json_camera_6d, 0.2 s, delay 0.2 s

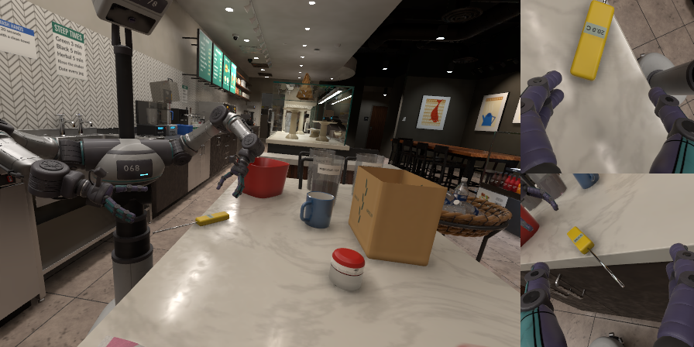R -285 66 553, 88 33 35, 10 58 -81, 83, tips 0 -50 96, 8 49 97, -8 49 97. L -104 53 751, -47 85 -25, -78 -27 56, 63, tips 0 37 97, 8 -38 97, -8 -38 97. Camera 1176, 8 -97 -22
{"right": {"position": [-0.285, 0.066, 0.553], "rotation": [0.464, -0.744, -0.481, 0.100, 0.583, -0.806], "gripper": 0.083, "thumb": [0.000, -0.050, 0.096], "index": [0.008, 0.049, 0.097], "middle": [-0.008, 0.049, 0.097]}, "left": {"position": [-0.104, 0.053, 0.751], "rotation": [-0.413, -0.458, -0.787, -0.781, -0.267, 0.565], "gripper": 0.063, "thumb": [0.000, 0.037, 0.097], "index": [0.008, -0.038, 0.097], "middle": [-0.008, -0.038, 0.097]}}

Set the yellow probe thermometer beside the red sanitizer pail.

{"right": {"position": [-0.298, 0.068, 0.539], "rotation": [0.368, -0.892, -0.262, 0.110, 0.322, -0.940], "gripper": 0.083, "thumb": [0.000, -0.049, 0.096], "index": [0.008, 0.049, 0.096], "middle": [-0.008, 0.050, 0.096]}, "left": {"position": [-0.090, 0.067, 0.736], "rotation": [-0.511, -0.581, -0.633, -0.646, -0.226, 0.729], "gripper": 0.061, "thumb": [0.000, 0.037, 0.096], "index": [0.008, -0.037, 0.097], "middle": [-0.008, -0.037, 0.097]}}
